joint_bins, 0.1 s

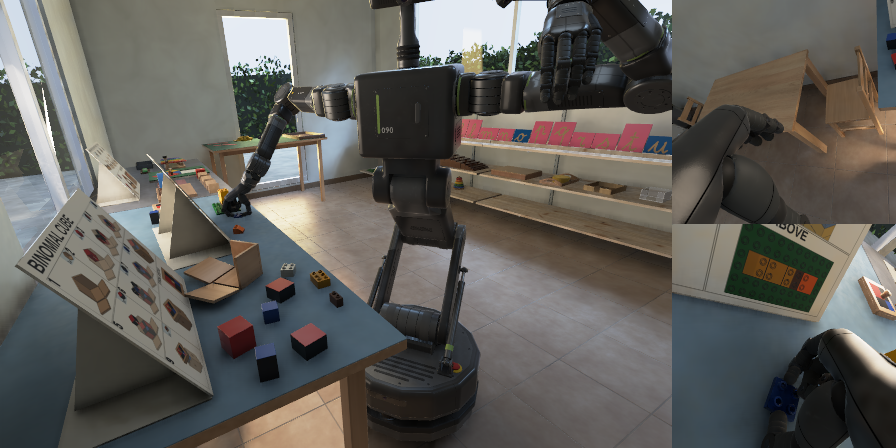R joints 82 121 -127 114 18 -40 105, 146 -626 736, 0 0 -100, 44 -90 0, 18, tips 17 21 107, 18 64 107, 6 44 73, -10 40 65, -21 40 58. L joints 87 77 -38 123 86 -102 42, 375 341 1128, 0 0 -100, -100 0 0, 96, tips 15 12 123, 21 -106 124, 4 -106 125, -13 -107 122, -28 -104 102. Torso joints 253. Base. Camera 1079 309 1146, -82 -45 -34, -46 89 -6

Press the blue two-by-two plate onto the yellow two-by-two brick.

122 131 137 131 134 129 122 4 128 129 128 128 127 128 128 128 127 128 128 127 129 128 127 128 128 128 128 128 128 128 255 128 128 128 128 128 128 128 128 128 128 128 128 128 128 128 128 128 128 128
